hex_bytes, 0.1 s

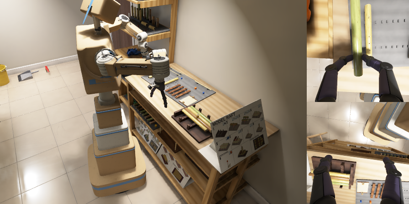R 37 806 1088, -2 100 -5, -61 3 79, 126, tips 0 -74 146, 0 74 147. L -36 910 1746, 21 97 16, 61 0 -79, 17, tips 0 16 145, 0 -17 145. Base. Camera 1010, 0 60 80, 100 -1 0

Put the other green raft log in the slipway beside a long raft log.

8008008008008008000008008008008008008008117FD7C1800800800FB2800800800800800800800800800
